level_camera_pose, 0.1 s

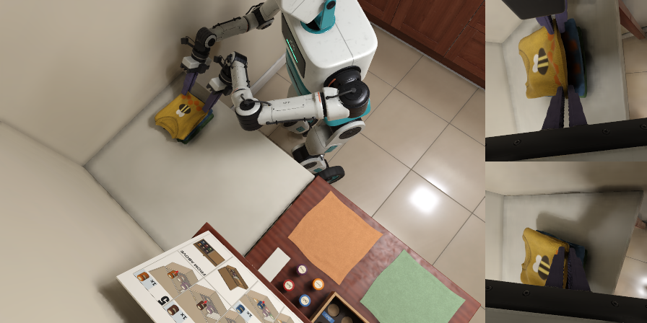R -388 1282 768, -49 74 -46, 50 67 56, 8. L -293 1284 682, -59 73 -34, 50 67 55, 8. Base. Camera 1348, -10 94 32, 99 11 0
R403821442451574454550567556008 L427821420441573466550567555008 B500500500

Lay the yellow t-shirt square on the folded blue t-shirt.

R404821443451574454549567555008 L427821421440572465550567555008
